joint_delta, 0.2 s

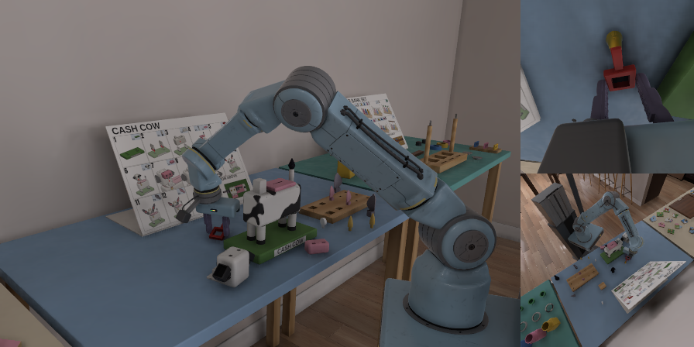R joints -21 46 -37 91 4 59 57, 619 -57 25, -1 -19 -98, -100 4 0, 37. Torso joints 404. Base. Camera 191 893 461, 29 -92 -27, -95 -31 2

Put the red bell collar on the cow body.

R495480491488476536494490 B500500500
